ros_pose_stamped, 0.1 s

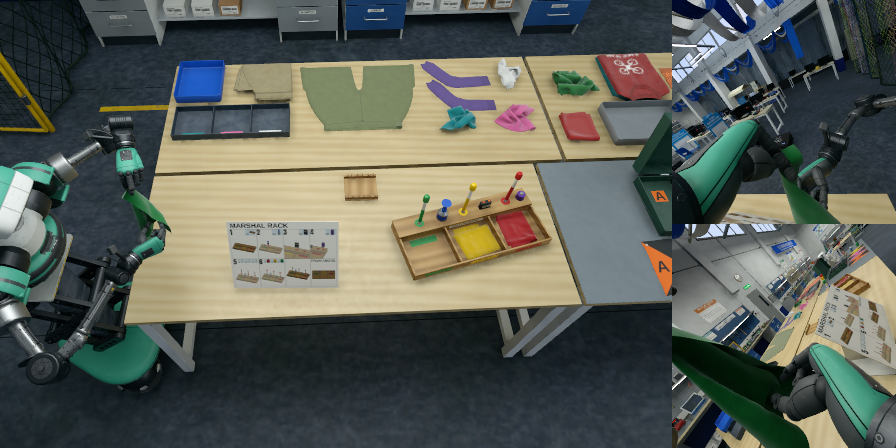R 474 48 340, -12 98 -14, 99 12 0, 10, tips 15 29 124, 15 65 126, 6 43 74, -10 40 66, -21 39 60. L 451 57 517, -5 -47 -88, -37 83 -42, 0, tips 8 -63 116, 22 -24 111, 6 -52 69, -10 -43 56, -22 -42 51. Base. Camera 1079 -851 1725, 2 53 -84, 100 -4 0
right_pose: {position: {x: 0.4741, y: 0.0480, z: 0.3401}, orientation: {x: -0.503, y: -0.565, z: -0.435, w: 0.489}}
right_gripper: {position: 0.0097}
right_thumb: {thumb_x: 0.0148, thumb_y: 0.0293, thumb_z: 0.1245}
right_index: {index_x: 0.0150, index_y: 0.0646, index_z: 0.1257}
right_middle: {middle_x: 0.0064, middle_y: 0.0433, middle_z: 0.0740}
right_ring: {ring_x: -0.0100, ring_y: 0.0401, ring_z: 0.0662}
right_little: {little_x: -0.0213, little_y: 0.0391, little_z: 0.0598}
left_pose: {position: {x: 0.4508, y: 0.0569, z: 0.5175}, orientation: {x: 0.179, y: -0.954, z: 0.231, w: 0.067}}
left_gripper: {position: 0.0000}
left_thumb: {thumb_x: 0.0081, thumb_y: -0.0629, thumb_z: 0.1157}
left_index: {index_x: 0.0221, index_y: -0.0239, index_z: 0.1111}
left_middle: {middle_x: 0.0055, middle_y: -0.0521, middle_z: 0.0686}
left_ring: {ring_x: -0.0101, ring_y: -0.0426, ring_z: 0.0557}
left_little: {little_x: -0.0217, little_y: -0.0417, little_z: 0.0508}
base: {forward: 0.0000, left: 0.0000, turn_left: 0.000}

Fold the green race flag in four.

right_pose: {position: {x: 0.4764, y: 0.0560, z: 0.3427}, orientation: {x: -0.503, y: -0.565, z: -0.435, w: 0.489}}
right_gripper: {position: 0.0093}
right_thumb: {thumb_x: 0.0147, thumb_y: 0.0290, thumb_z: 0.1245}
right_index: {index_x: 0.0150, index_y: 0.0648, index_z: 0.1255}
right_middle: {middle_x: 0.0062, middle_y: 0.0434, middle_z: 0.0736}
right_ring: {ring_x: -0.0101, ring_y: 0.0402, ring_z: 0.0654}
right_little: {little_x: -0.0207, little_y: 0.0393, little_z: 0.0593}
left_pose: {position: {x: 0.4506, y: 0.0570, z: 0.5175}, orientation: {x: 0.179, y: -0.954, z: 0.231, w: 0.067}}
left_thumb: {thumb_x: 0.0176, thumb_y: -0.0788, thumb_z: 0.1066}
left_index: {index_x: 0.0229, index_y: -0.0187, index_z: 0.1070}
left_middle: {middle_x: 0.0058, middle_y: -0.0485, middle_z: 0.0675}
left_ring: {ring_x: -0.0106, ring_y: -0.0422, ring_z: 0.0563}
left_little: {little_x: -0.0210, little_y: -0.0409, little_z: 0.0516}
base: {forward: 0.0001, left: 0.0002, turn_left: -0.001}
